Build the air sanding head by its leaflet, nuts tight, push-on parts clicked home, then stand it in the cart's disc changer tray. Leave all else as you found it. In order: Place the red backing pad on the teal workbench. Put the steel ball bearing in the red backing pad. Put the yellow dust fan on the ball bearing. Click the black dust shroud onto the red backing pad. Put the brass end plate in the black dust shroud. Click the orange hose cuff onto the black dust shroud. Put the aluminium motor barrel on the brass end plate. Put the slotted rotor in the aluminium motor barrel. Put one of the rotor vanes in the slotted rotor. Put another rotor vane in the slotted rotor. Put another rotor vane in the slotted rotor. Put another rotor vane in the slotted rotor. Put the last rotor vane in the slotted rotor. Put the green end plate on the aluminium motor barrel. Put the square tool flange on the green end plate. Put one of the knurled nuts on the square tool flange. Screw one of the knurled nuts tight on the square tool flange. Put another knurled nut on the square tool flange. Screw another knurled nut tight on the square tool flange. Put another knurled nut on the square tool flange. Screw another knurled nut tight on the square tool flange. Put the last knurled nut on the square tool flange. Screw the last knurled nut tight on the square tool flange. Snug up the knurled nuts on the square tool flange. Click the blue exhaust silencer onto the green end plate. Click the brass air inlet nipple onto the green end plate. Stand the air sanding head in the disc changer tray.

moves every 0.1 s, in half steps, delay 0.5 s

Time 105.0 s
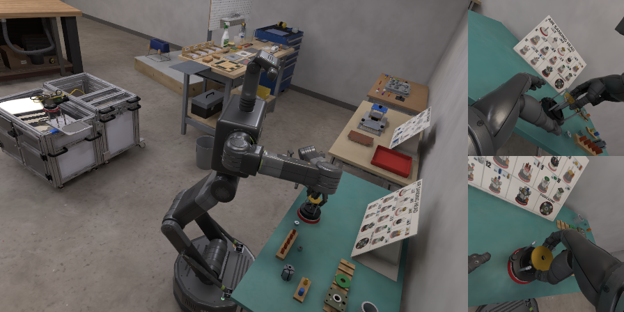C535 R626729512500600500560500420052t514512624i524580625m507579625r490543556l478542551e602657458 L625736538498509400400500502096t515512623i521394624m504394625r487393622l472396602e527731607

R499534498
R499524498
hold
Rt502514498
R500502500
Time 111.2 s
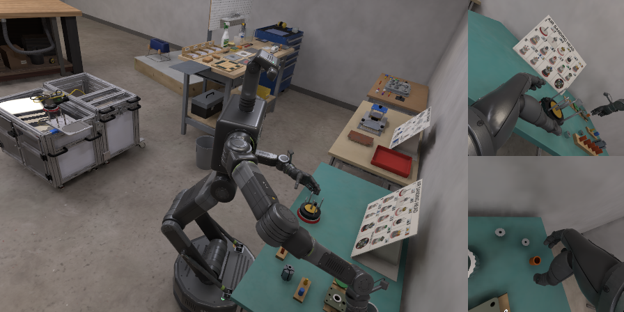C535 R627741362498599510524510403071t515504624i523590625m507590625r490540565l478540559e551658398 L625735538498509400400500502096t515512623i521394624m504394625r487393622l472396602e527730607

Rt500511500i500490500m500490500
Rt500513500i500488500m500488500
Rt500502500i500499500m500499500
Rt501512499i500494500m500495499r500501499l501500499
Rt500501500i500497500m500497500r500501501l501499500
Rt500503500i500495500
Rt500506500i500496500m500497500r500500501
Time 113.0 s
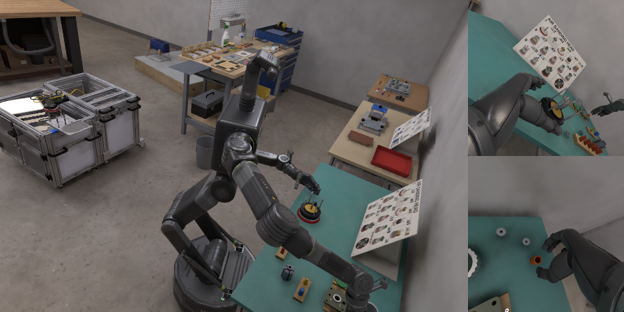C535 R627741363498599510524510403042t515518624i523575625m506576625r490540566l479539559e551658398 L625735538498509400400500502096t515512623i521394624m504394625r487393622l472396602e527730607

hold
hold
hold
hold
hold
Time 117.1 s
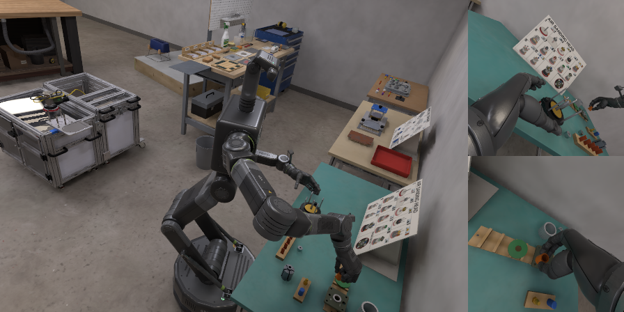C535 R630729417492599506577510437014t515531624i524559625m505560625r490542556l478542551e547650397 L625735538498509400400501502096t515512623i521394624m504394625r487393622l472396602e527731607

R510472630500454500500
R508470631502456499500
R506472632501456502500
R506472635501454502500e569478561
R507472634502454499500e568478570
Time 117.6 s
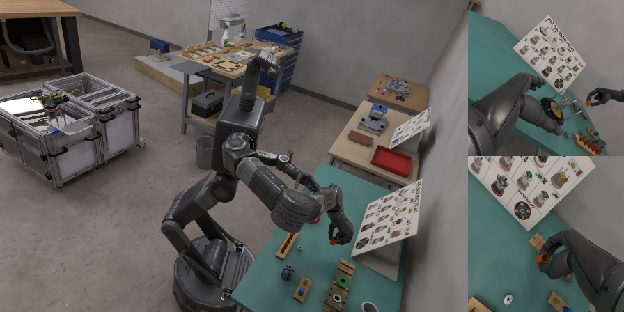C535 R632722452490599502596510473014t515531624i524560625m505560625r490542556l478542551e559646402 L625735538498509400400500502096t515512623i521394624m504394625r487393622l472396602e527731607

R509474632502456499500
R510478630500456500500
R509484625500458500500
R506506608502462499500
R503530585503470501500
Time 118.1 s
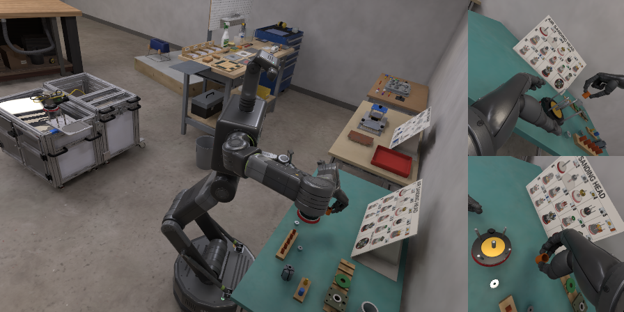C535 R633715487489599498598511515014t515531624i524560625m505560625r490542556l478542551e577642415 L625735538498509400400500502096t515512623i521394624m504394625r487393622l472396602e527731607

R500554546503482501500
R499568513
R499574496
R501568494
R499556496e503530505
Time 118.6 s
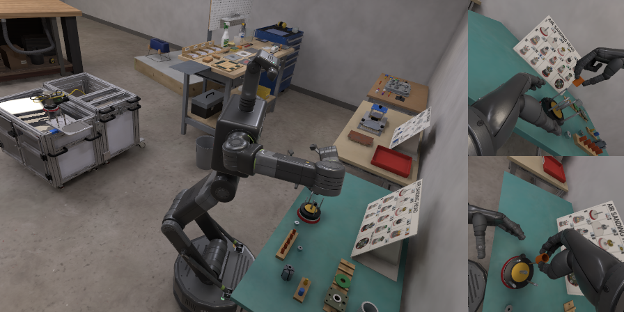C535 R635713519491599494586511550014t515531624i524560625m505560625r490542556l478542551e593640436 L625735538498509400400500502096t515512623i521394624m504394625r487393622l472396602e527731607

R497538499
R499518498
Rt501519494i497488496r500501500
hold
hold
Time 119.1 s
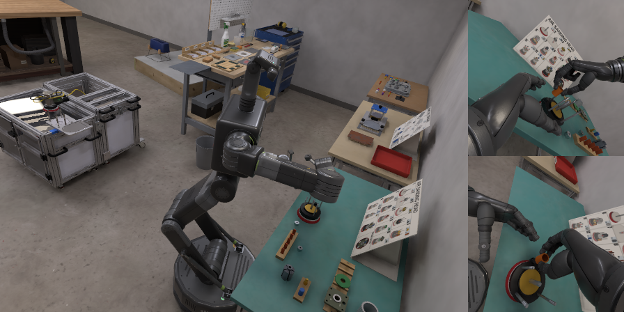C535 R635731523491599494583511554014t515531624i524560625m505560625r490542556l478542551e597651441 L625735538498509400400500502096t515512623i521394624m504394625r487393622l472396602e527731607

Rt501515496i498490496m501493497
Rt501513497i498491497m501494498
R499498498
Rt501514496
Ri499492497
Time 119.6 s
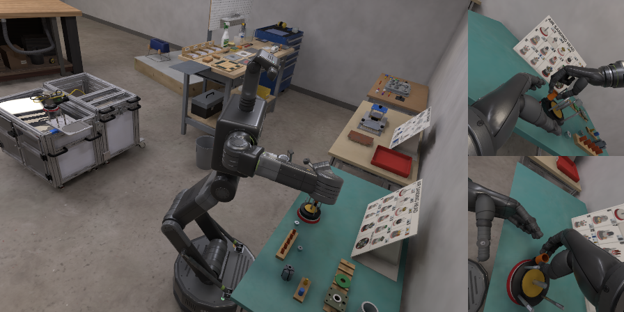C535 R635734523491599494583511554014t515531624i524560626m505560625r490543556l478542551e597654442 L625735538498509400400500502096t515512623i521394624m504394625r487393622l472396602e527730607

hold
R501500497
hold
hold
R499498498
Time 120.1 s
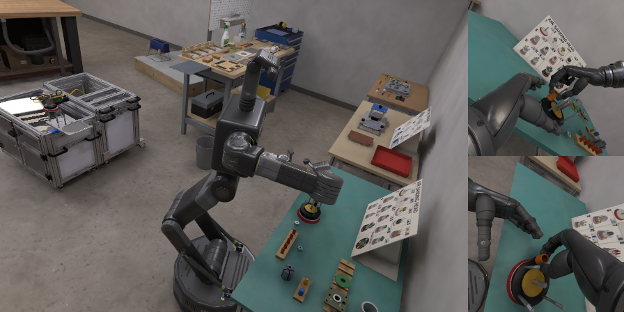C535 R635734523491599494583511554015t514530624i523559625m506560625r490543556l478542551e597654442 L625735538498509400400500502096t515512623i521394624m504394625r487393622l472396602e527730607

Rt502514496m500494497
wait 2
R499506498500500493500
R499512496500500486500
R498512497
R499506498501500494500
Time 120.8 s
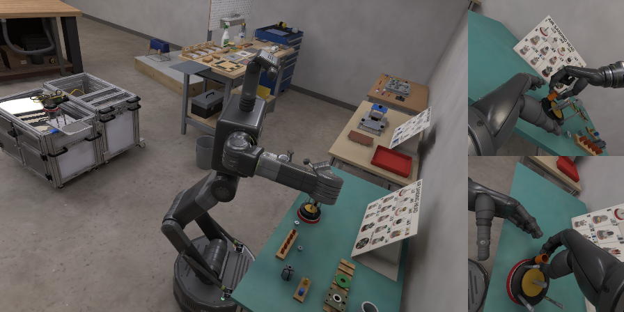C535 R635735522491599494583511554015t514530624i524559625m507560625r490543556l478542551e597654441 L625735538498509400400500502096t515512623i521394624m504394625r487393622l472396602e527730607

R500506500
R500506500500500500500
R500504500
hold
hold
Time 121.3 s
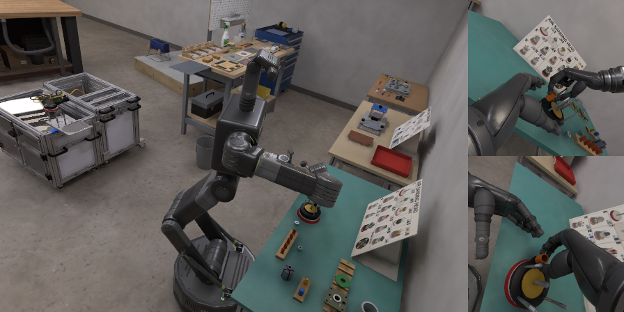C535 R635736522497600494584505554015t515530624i524559625m507560625r490543556l478542551e597657441 L625735538498509400400500502096t515512623i521394624m504394625r487393622l472396602e527730607

hold
hold
hold
hold
R502504499t502515495
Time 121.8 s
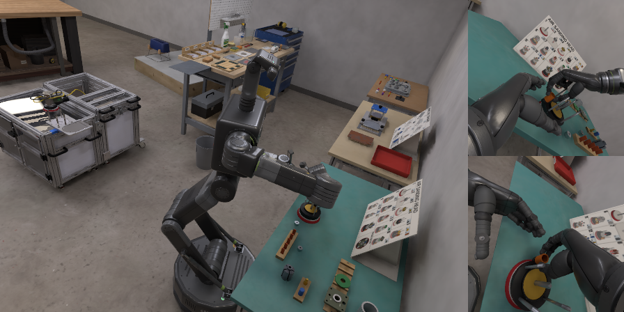C535 R635738522498600494584505554015t515530624i524559625m507560625r490543556l478542551e597658441 L625735538498509400400500502096t515512623i521394624m504394625r487393622l472396602e527730607

R502508499
R499510498
R499508498
R500510500t502517495i498491497m499493497
R500512500t502519494i498490497
R500512500t503521493i498490496m499493497
Rm500493497
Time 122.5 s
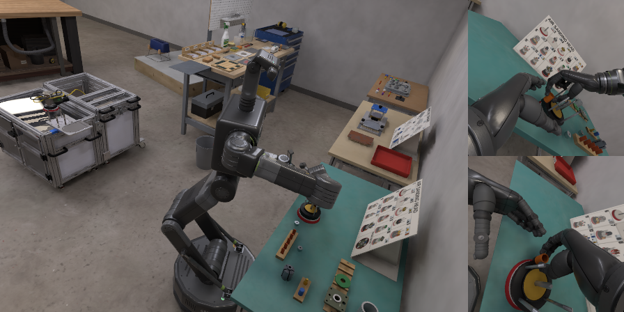C535 R636739522498600494584505554015t515530624i524559625m507560625r490543556l478542551e597658441 L625735538498509400400500502096t515512623i521394624m504394625r487393622l472396602e527730607

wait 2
R499504498
R499500498
R500496500
R498494501
R498494501
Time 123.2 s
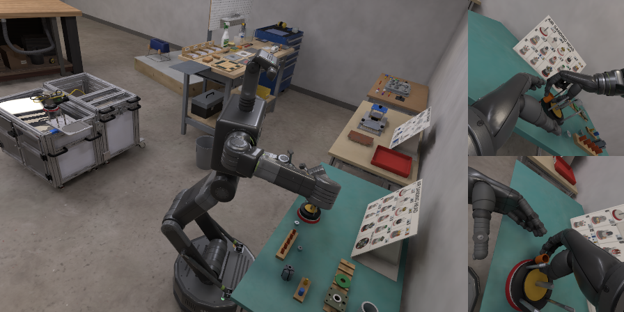C535 R635740522498600495584504554014t515529624i523558625m506558624r490543556l478542551e597659441 L625735538498509400400501502096t515512623i521394624m504394625r487393622l472396602e527730607

hold
hold
hold
hold
hold
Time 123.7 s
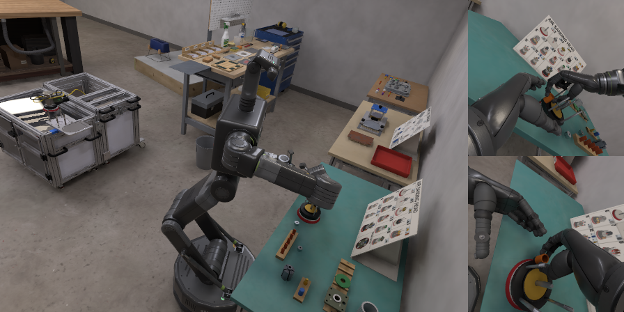C535 R635739522498600494584505554014t515530624i524559625m506559624r490543556l478542551e597659441 L625735538498509400400500502096t515512623i521394624m504394625r487393622l472396602e527730607

R499492498
R499490498
hold
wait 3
R500496500
hold
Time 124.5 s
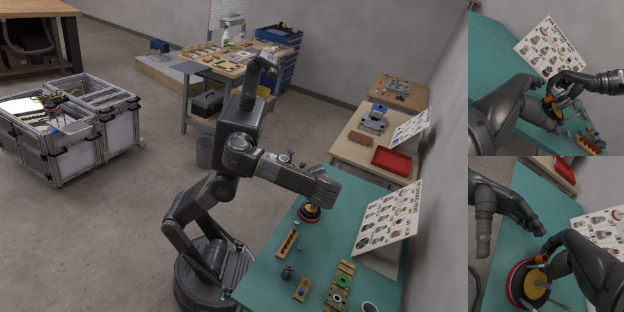C535 R635738522498600495584505554015t515530624i524559625m506559625r490543556l478542551e597658441 L625735538498509400400500502096t515512623i521394624m504394625r487393622l472396602e527730607

hold
hold
R500500500
R500504500
R499504498
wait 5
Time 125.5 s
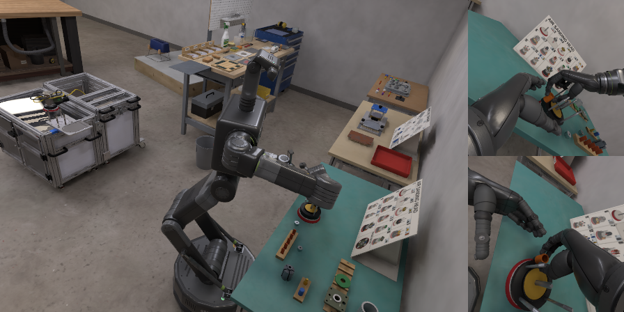C535 R636739522498600495584505554014t515530624i524559625m506559625r490543556l478542551e597659441 L625735538498509400400500502096t515512623i521394624m504394625r487393622l472396602e527730607

hold
Rt501510497i499494498m500495498
Rt500499500i500499500m500499500
Ri500501500m500501500
Rt500498500i500501500m500501500
Rt500498500i500502500m500502500
Rt500497500i499502500m500502500
Rt500495500i500508499m500508499r500500503l500499503
Rt500497500i499509499m500509499r500499504
Ri500506500m500505500r500498507l501498506
Ri500501501l500499505
Rr500501503l500500505
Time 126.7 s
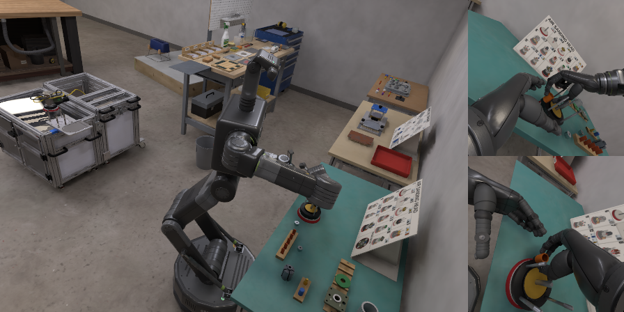C535 R635739522498600494584505554019t515528624i525562625m506562625r490543556l478542551e597659441 L625735538498509400400500502096t515512623i521394624m504394625r487393622l472396602e527730607

Rr500500502l500500503
Rr500500502
hold
Rr500499501l501499500
R500486500
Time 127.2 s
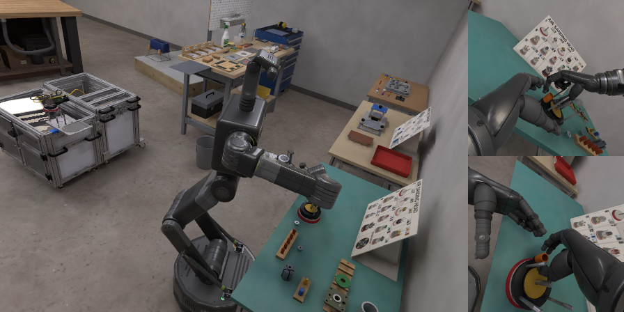C535 R635739522498600494584505554032t515524624i524571625m506570625r490541563l478540557e597659441 L625735538498509400400500502096t515512623i521394624m504394625r487393622l472396602e527730607

R501466497
R501442497
R498422497
R499414484500504500500
R503420462500510500500
R510442427501522502500
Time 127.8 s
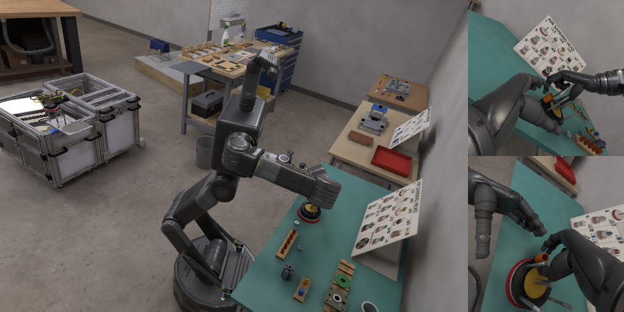C535 R635738522498600494584505554031t515524624i524570626m506570625r490540566l479539559e597658441 L625735538498509400400500502096t515512623i521394624m504394625r487393622l472396602e527730607

R515478392503532501500e454482430
R519504370502538499500e446498426 Le500502500
R522512360502540499500e442506426
R520514364500540500500
R519506370500540500500
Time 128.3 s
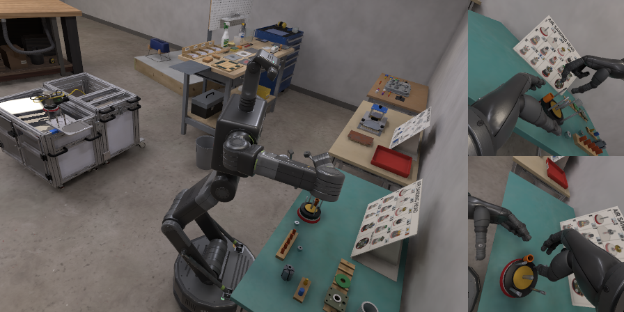C535 R636719519498600495586504551031t515524624i524570626m506570625r490540566l479539559e594646436 L625735538498509400400500502096t515512623i521394624m504394625r487393622l472396602e527730607

R516508372500540500500
R515508368499540498500
R518510364499540498500
R519512363501540497500e454506469
R519514363501542497500
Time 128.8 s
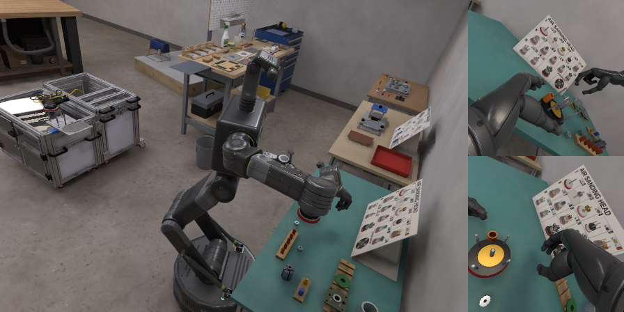C535 R641718486497600497598503520031t515524624i524570626m506570625r490540566l479539559e580645417 L625735538498509400400500502096t515512623i521394624m504394625r487393622l472396602e527731607

R517512367499540498500
R515514368500540500500
R517512367499540498500
R517510369499540498500
R517512369499540498500
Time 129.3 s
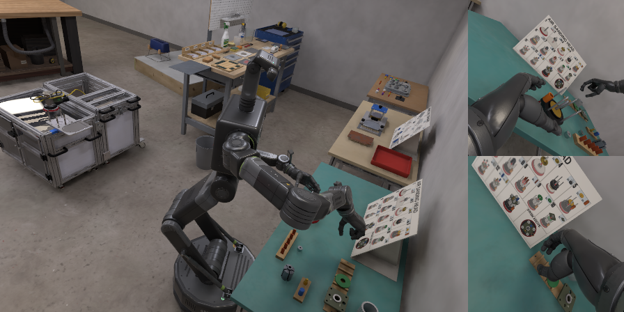C535 R645721450498600499599502483031t515524624i524570626m506570625r490540566l479539559e565647405 L625735538498509400400500502096t515512623i521394624m504394625r487393622l472396602e527731607

R517520377499538498500e511510505
R516534389499534498500
R515542419499526498500
R508544458497514499500
R503532491
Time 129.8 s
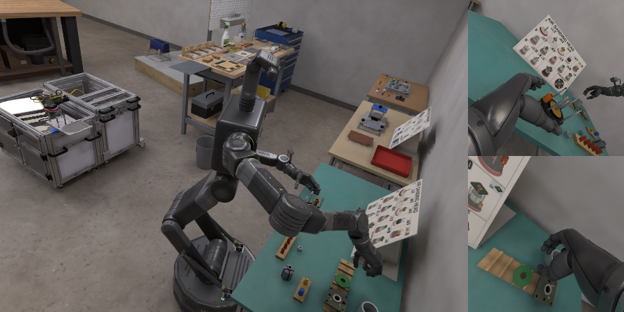C535 R650725415498600500586501448031t515524624i524570626m506570625r490540566l479539559e559651401 L625735538498509400400500502096t515512623i521394624m504394625r487393622l472396602e527731607

R498516501
R499502503499500498500
R499498503
hold
hold
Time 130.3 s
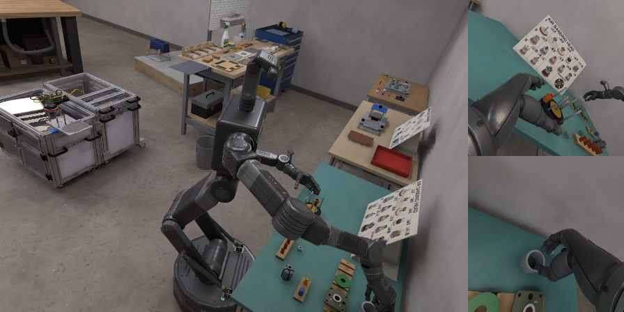C535 R653734390499600501569501428031t515524624i524570626m506570625r490540566l479539559e563656404 L625735538498509400400500502096t515512623i521394624m504394625r487393622l472396602e527731607

R501498504
R502496506
hold
hold
hold
Rt500493501i500506500m500506501
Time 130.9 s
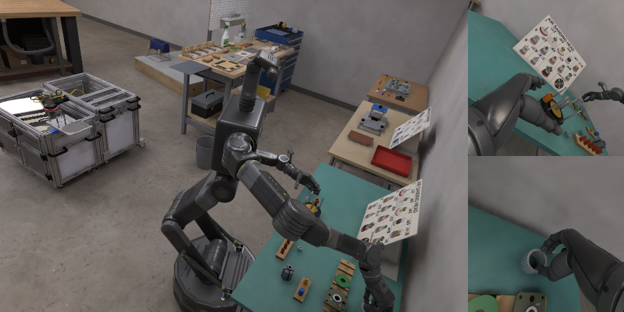C535 R653736389500600500569500428031t515524624i524570626m506570625r490540566l479539559e563657404 L625735538498509400400500502096t515512623i521394624m504394625r487393622l472396602e527731607

Rt500488501i500512500m500512501
Rt500484500i500516500m500516500
Rt500483500i500517500m500517500
Rt500485500i500514500m500514500
Rm500508500
hold
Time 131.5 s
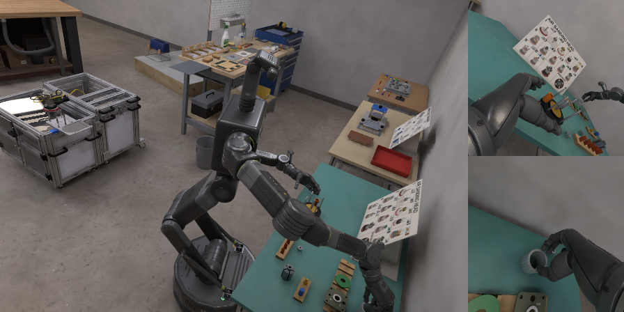C535 R653736390500600500569500428038t515521624i524573626m506573626r490540566l479539559e563657404 L625735538498509400400500502096t515512623i521394624m504394625r487393622l472396602e527731607

hold
hold
hold
R499512503
R499528503
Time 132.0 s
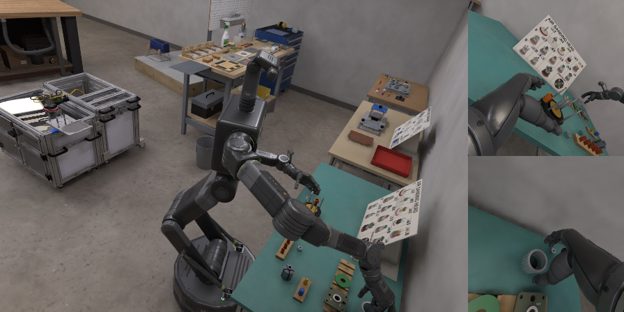C535 R653736390500600500569500428082t515498625i524595626m506595626r490540566l479539559e563657404 L625735538498509400400500502096t515512623i521394624m504394625r487393622l472396602e527731607

R499536503
R499534503
R498530504
R498520504
R499510503
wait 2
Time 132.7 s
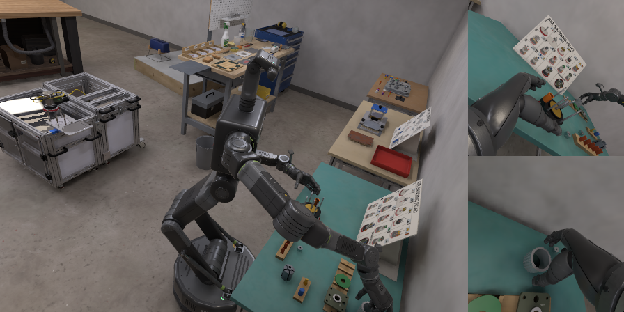C535 R653741390500600500569500428082t515498625i524595626m506595626r490540566l479539559e565659405 L625735538498509400400500502096t515512623i521394624m504394625r487393622l472396602e527731607

hold
Rt500503500i500497500m500496500
hold
Rt500503500i500497500m500496500
Rt500503500i500497500m500496500
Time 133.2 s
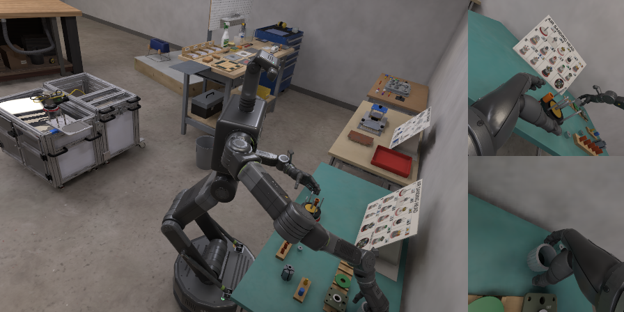C535 R653746391500600500569500428082t515498625i524595626m506595626r490540566l479539559e566662406 L625735538498509400400500502096t515512623i521394624m504394625r487393622l472396602e527731607

Rt500503500i500497500m500495500
Rt500503500i500497500m500495500
Rt500503500i500497500m500495500
Rt500503500i500497500m500495500
Rt500503500i500497500m500495500
Rt500503500i500497500m500499500
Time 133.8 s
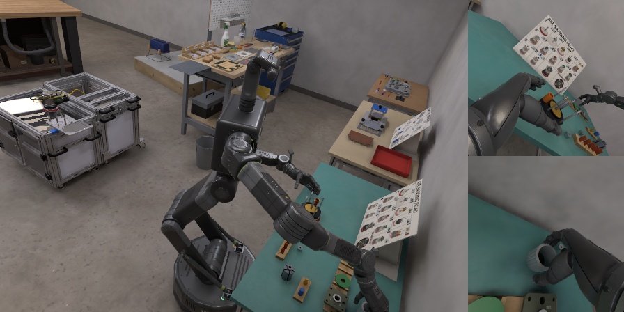C535 R653746391500600500569500428073t515503625i524591626m506589626r490540566l479539559e566662406 L625735538498509400400500502096t515512623i521394624m504394625r487393622l472396602e527731607

Rt500503500i500496500
Rt500503500i500496500
Rt500503500i500496500
Rt500504500i500496500
Ri500501500
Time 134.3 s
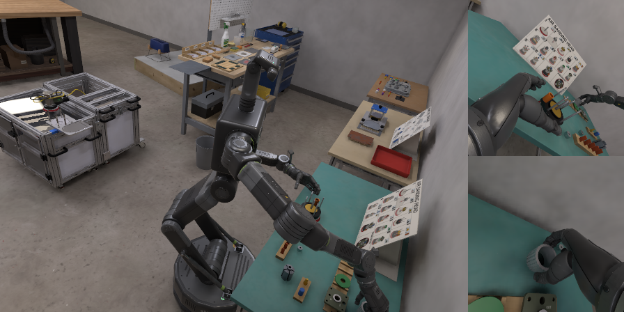C535 R653746390500600500569500428062t515507625i524586626m506582626r490540566l479539559e566662406 L625735538498509400400500502096t515512623i521394624m504394625r487393622l472396602e527731607

Rt500499500i500500499m500499500
Rt500506500i499496500m500496499r500500499
Rt500513498i499492499m500492498r500500497l500500497
Rt501517498i499491499m500491498l501500497
Rr500500497
Rt501518497i499490499m500490498r500500497l501501497
hold
Rr500500497l500500498
Rt501518498r500501497l500500498
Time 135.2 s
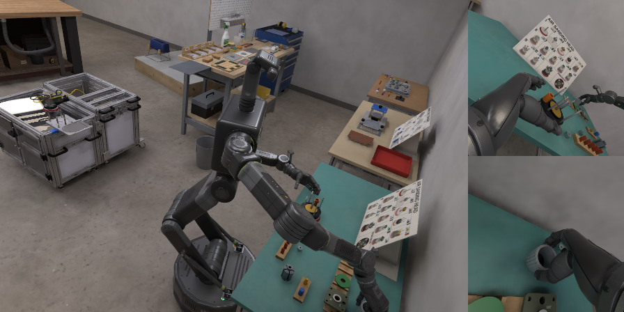C535 R653746391500600500569500428054t515512625i524581625m506581625r490540564l479539558e566662406 L625735538498509400400500502096t515512623i521394624m504394625r487393622l472396602e527731607

hold
hold
R501478502m500491498r500501498l500501498
R498458508
R492442537
R484442572500502500500r499502499l500501499
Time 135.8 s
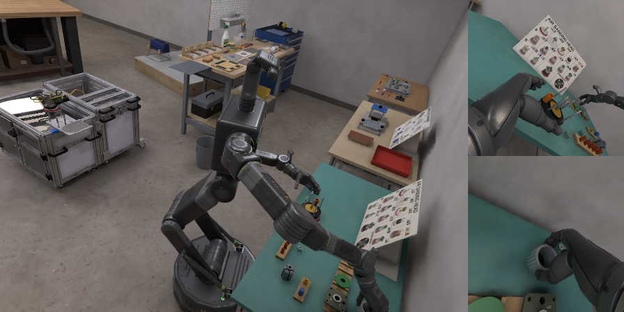C535 R653746390500600500569500428053t515512624i524580625m506580625r490540558l479540553e566662406 L625735538498509400400500502096t515512623i521394624m504394625r487393622l472396602e527731607

R481446603
R481458620e508470504
R480464629500502500500
R477466628
R475464629501502502500
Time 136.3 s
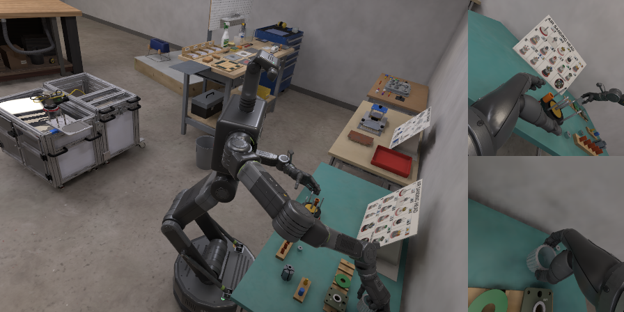C535 R652738395500600500569500428053t515512624i524580625m506580625r490541556l478541551e563658404 L625735538498509400400500502096t515512623i521394624m504394625r487393622l472396602e527731607

R473462626
R473466626501502502500
R475468629
R473468630e564484553
R475466632501502502500e564480565
